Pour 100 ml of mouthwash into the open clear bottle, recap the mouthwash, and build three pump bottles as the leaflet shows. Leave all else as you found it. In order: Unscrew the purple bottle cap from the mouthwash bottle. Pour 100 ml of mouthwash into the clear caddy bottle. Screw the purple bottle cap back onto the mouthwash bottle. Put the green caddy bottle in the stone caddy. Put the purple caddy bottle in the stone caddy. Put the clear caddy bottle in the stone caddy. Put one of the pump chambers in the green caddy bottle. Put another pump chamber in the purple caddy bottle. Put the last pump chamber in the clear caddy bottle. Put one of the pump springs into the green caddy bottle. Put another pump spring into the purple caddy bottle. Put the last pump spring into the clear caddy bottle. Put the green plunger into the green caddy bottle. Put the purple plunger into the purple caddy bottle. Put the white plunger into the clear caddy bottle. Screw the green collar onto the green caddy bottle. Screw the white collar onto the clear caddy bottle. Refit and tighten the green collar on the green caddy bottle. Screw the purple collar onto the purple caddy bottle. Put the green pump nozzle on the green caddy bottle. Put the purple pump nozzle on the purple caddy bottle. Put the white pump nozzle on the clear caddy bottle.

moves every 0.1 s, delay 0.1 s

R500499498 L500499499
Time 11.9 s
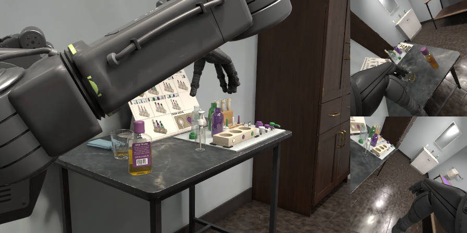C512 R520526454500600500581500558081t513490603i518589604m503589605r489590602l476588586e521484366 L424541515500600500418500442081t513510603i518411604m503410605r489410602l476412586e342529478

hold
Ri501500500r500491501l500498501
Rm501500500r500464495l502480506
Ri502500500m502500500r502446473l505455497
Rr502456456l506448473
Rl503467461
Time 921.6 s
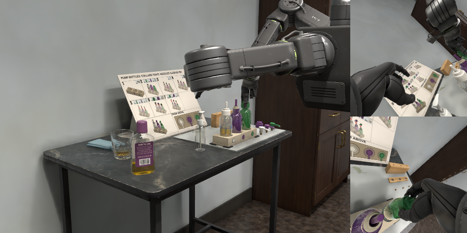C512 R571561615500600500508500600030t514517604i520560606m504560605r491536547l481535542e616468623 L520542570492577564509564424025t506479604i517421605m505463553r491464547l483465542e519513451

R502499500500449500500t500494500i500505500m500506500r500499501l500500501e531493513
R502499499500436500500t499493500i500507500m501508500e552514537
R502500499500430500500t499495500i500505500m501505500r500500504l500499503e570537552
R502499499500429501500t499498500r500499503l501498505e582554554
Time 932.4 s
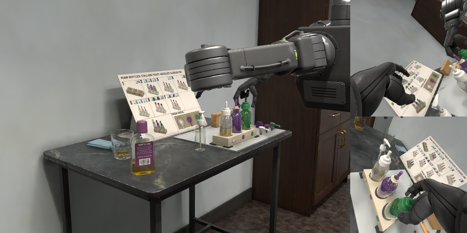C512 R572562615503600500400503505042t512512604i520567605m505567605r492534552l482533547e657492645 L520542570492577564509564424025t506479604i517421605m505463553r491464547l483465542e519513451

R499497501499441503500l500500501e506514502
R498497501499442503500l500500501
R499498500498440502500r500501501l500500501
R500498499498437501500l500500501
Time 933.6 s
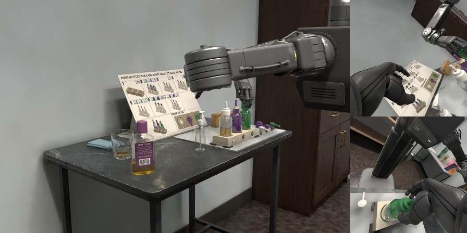C512 R571561615500600499516500401042t512512604i520567605m505567605r492534556l482533550e636500644 L520542570492577564509564424025t506479604i517421605m505463553r491464547l483465542e519514451

hold
hold
hold
hold
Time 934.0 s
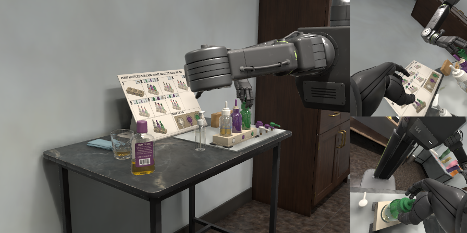C512 R571562615500600500517500401042t512512604i520567605m505567605r492534556l482533550e635500644 L520542570492577564509564424025t506479604i517421605m505463553r491464547l483465542e519514451

hold
hold
hold
hold
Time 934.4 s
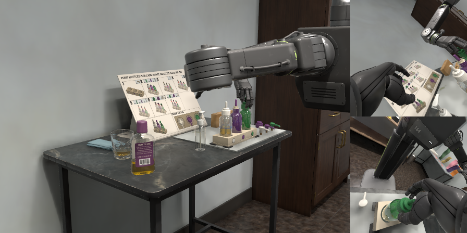C512 R571562615500600500517500401042t512512604i520567605m505567605r492534556l482533550e635500644 L520542570492577564509564424025t506479604i517421605m505463553r491464547l483465542e519514451

hold
hold
hold
Rt500501500i499499500
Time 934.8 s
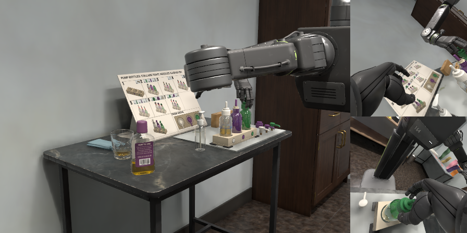C512 R571562615500600500517500401042t512512604i520567605m505567605r492534556l482533550e635500644 L520542570492577564509564424025t506479604i517421605m505463553r491464547l483465542e519514451

Rt500505500i499495500m500495500e500498500
R502500501
Rt500505500i500495500m500495500e497495499
Rt500504500i500495500m500495500
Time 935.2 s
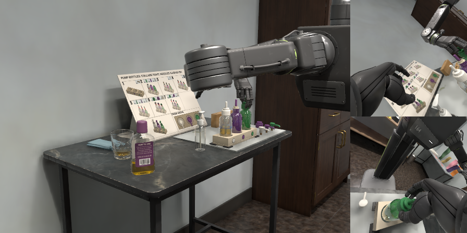C512 R571562615501600500517500401033t512516604i520562605m505562605r492534556l482533550e635500644 L520542570492577564509564424025t506479604i517421605m505463553r491464547l483465542e519513451

R501500500t500504500i500495500m500495500
R500501500t500501500e498497499
R501503500t502520495i499491498m500492497r500500499l501500499e497497499
R501505500500502501500t505539482i498481493m500483492r500500497l501500498
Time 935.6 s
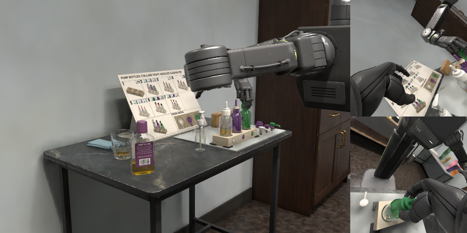C512 R571562615500600500517500401028t512518604i520558606m505558605r492534556l482533550e634498643 L520542570492577564509564424025t506479604i517421605m505463553r491464547l483465542e519513451

R501505500500511500500t507549470i497475489m499477488
R501504500500524500500t507545474i497476490m499479489l501500498
R501504500501542500500t507544475i498475490m498478489r500500498l500500498
R501504500501558500500t506540479i500478492m498480491r500500498
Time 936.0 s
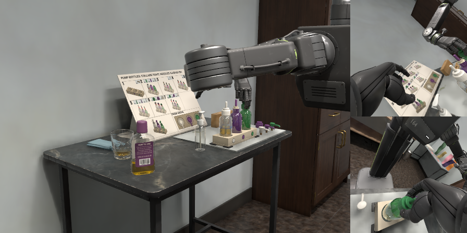C512 R571563615500600501496501400024t513521604i519558605m502557604r492533553l483533548e639498644 L520542570492577564509564424025t506479604i517421605m505463553r491464547l483465542e519513451

R501504501500568501500t504533485i498481494m502484494r500500498l500500498e549489503
R501503501500571501500t502525491i496486496m502488496r500500498l500500498e545484500
R500503501499565502500t501518495i498490498m501491498r500500498
R500503500499557502500t500513497i498492498m501494499r500500498l500501498
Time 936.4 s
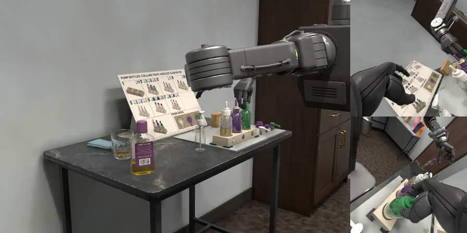C512 R571563615502600502429503430025t513520604i521558605m504558604r492533550l482533545e653493645 L520542570492577564509564424025t506479604i517421605m505463553r491464547l483465542e519513451

R501504500499551502500t499508499i498495499m501496500r500501498e506469492
R502504499499548501500t499506499i499496499m501497500e504480495
R502504498498548501500t501511498i499495499m500496499r499501499l500501499
R501502499499549502500t503520495i499491498m500491498r499501500l500501500
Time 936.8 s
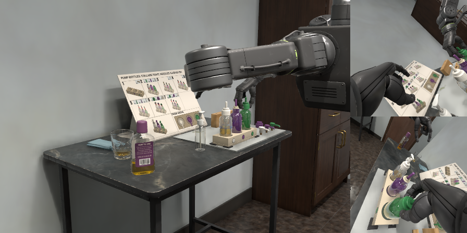C512 R571563615502600501403502477027t511519604i520558605m505559605r492534548l482534544e656486643 L520542570492577564509564424025t506479604i517421605m505463553r491464547l483465542e519513451

R501502500500556502500t505532488i498484495m499485494
R500502501501564502500t507541480i497479492m499480491r500501500e477517505
R500502501501571503500t506538481r500501499l500500499
R499501501501572503500t506536483i496480493m500481492e442498495
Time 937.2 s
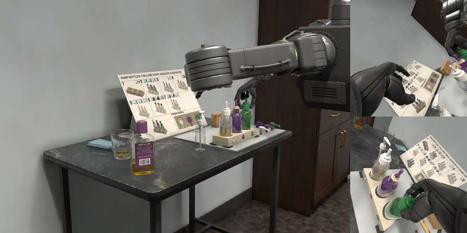C512 R571564615502600499409503541024t512521604i521557605m503558604r492535548l482535544e651491645 L520542570492577564509564424025t506479604i517421605m505463553r491464547l483465542e519513451

R500501500502556503500t505533486i496482494m501483494r500501499e447491492
R500501500502534502500t504527490i497485496m502486496
Rt503520494i498488497m502490497
Rt502515496i499491498m502492498
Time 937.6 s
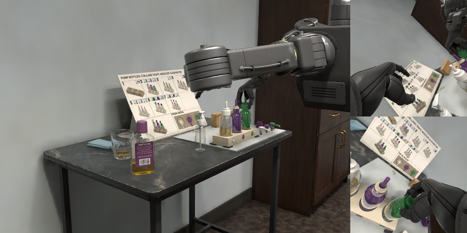C512 R571563615500600500439500579025t512520604i520558605m505558605r492536547l482535543e638489642 L520542570492577564509564424025t506479604i517421605m505463553r491464547l483465542e519513451

Rt502510498i499493499m501494499
Rt502508499i499494499m500496499
Rt502507499i499495499
Rt502509499
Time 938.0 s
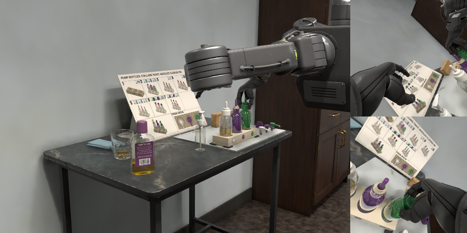C512 R571564615500600500440500580027t512518605i520558606m505558605r492536547l482535543e637489642 L520542570492577564509564424025t506479604i517421605m505463553r491464547l483465542e519513451

Rt502515497i498493498m500494498
Rt503522494i498489497m500491497
R501501500t502520494i498490497
R501498500t501507499i500496499m500497499e501495500
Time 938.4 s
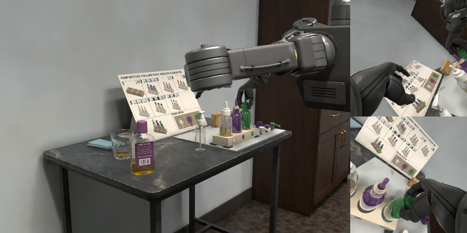C512 R571564615500600500440500580026t512519604i520558605m505558605r492536547l482535543e637489642 L520542570492577564509564424025t506479604i517421605m505463553r491464547l483465542e519513451

R501494500500499500500t500499500i500501500m500501500e501490498
R501493500500495500500t500498500e504491498
R501494500500487500500t500498500i500502500m500502500e513495501
R501497500500472500500t500497500i500502500m500502500e527500504
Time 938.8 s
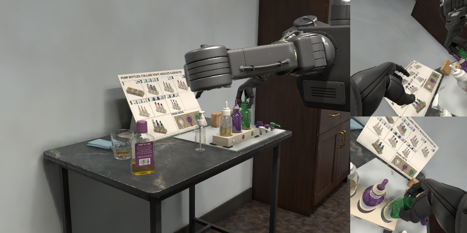C512 R571562616500600500436500577030t512517605i520559605m505560606r492536547l482535543e639486642 L520542570492577564509564424025t506479604i517421605m505463553r491464547l483465542e519513451

R502499499500456500500t500495500i500506500m500506500r500500501l500500501e545514509
R502500500500444500500t500494500i500507500m500507500e551519508
R502499500500438500500t500496500r500498505l501498504e552521507
R502499500500437500500t500499500r500499503l500499503e539516503
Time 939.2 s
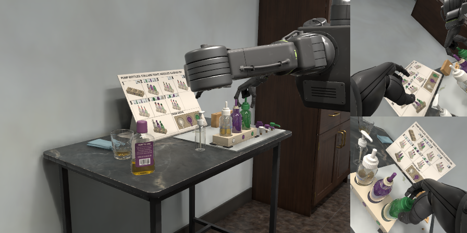C512 R571562615502600500406502533043t512511605i521566605m505567606r492535549l482534544e653490645 L520542570492577564509564424025t506479604i517421605m505463553r491464547l483465542e519513451

R501499500499437501500i499501500r500497504l501498503e525510501
R499498500499439502500r500498503l501499502e514512502
R498497501499440503500r500499503l501499502
R499498501498440503500
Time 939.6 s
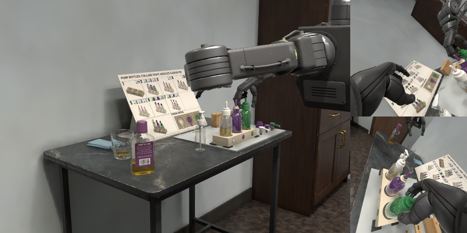C512 R571562615503600502406503466043t512512605i520567605m505567606r492533554l483532548e659494645 L520542570492577564509564424025t506479604i517421605m505463553r491464547l483465542e519513451

R499498500498438502500l500500501
R500498498497436501500r500501501l500500501
R500498497498435501500
R500498497498435501500e452510498
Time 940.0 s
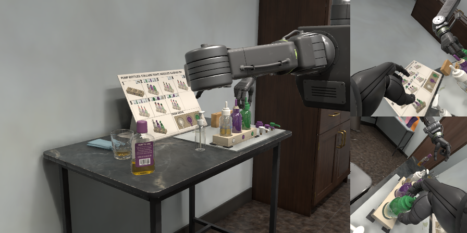C512 R571562616501600502449502414043t512512605i520567605m505567606r492534555l482532549e652502646 L520542570492577564509564424025t506479604i517421605m505463553r491464547l483465542e519513451

R501499497498435500500r500500501e446498494
R501498498498447500500
R501498499499467499500e469492494
R501499499500484499500
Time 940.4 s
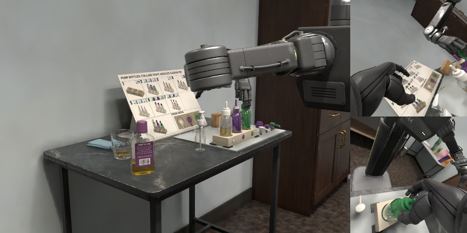C512 R571562615500600500508500400043t512512605i520567605m505567606r492534556l482532549e638501645 L520542570492577564509564424025t506479604i517421605m505463553r491464547l483465542e519513451

hold
hold
hold
hold
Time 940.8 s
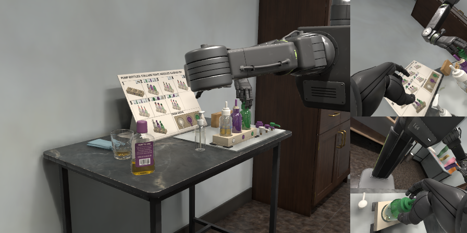C512 R571562615500600500513500401043t512512605i520567605m505567606r492534556l482532549e636500644 L520542570492577564509564424025t506479604i517421605m505463553r491464547l483465542e519513451

hold
hold
hold
R501499500
